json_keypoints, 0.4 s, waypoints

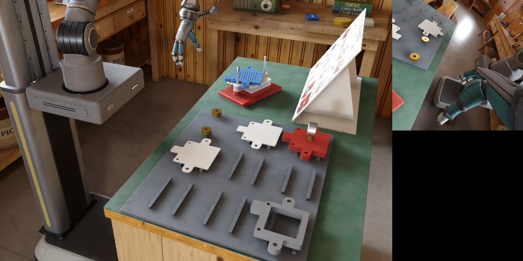R 349 200 150, 18 18 -97, -37 -90 -23, 81, tips 13 -9 104, 17 87 105, 3 87 105. Base. Camera 840 -933 657, -32 77 -55, 93 38 -1
{"arm": {"points": [327.3, 179.2, 265.9, 367.8, 245.5, 161.5, 330.7, 155.0, 138.1], "thumb": [12.7, -9.1, 103.6], "index": [17.3, 86.6, 105.0], "middle": [3.3, 87.3, 105.2]}, "base": [0.0, 0.0, 0.000]}

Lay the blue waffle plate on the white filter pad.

{"arm": {"points": [321.6, 174.8, 253.3, 372.0, 234.1, 155.1, 342.7, 173.6, 129.8], "thumb": [12.6, 4.7, 104.2], "index": [17.2, 65.7, 105.4], "middle": [3.3, 66.9, 105.2]}, "base": [-0.1, -0.2, 0.000]}
